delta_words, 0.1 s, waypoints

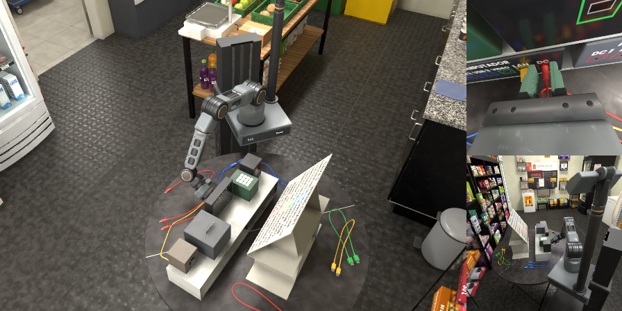R -60 1463 1128, 74 49 -46, -53 0 -85, 22. Base. Camera 1535, 1 72 70, 100 -1 0

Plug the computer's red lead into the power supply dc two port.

R left 29 up 25 away 13 cw 6 open 4 B500500500
